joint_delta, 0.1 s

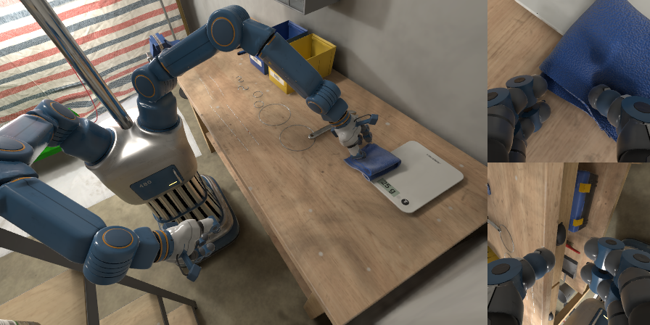R joints -7 62 19 60 4 58 98, 581 116 104, -8 64 -76, 9 -76 -65, 25, tips 0 -25 116, 15 23 117, -15 23 118. L joints 41 42 0 74 135 -15 -57, 536 647 35, 46 42 -78, 67 -75 -1, 37, tips 0 31 116, 15 -29 117, -15 -29 117. Torso joints 160. Camera 825 170 642, -58 18 -80, 47 87 -14

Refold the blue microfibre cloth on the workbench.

R501500500500500500499501t500500500i500501501m500500500 L485488485526494505518501t500500500i500500500m500500500
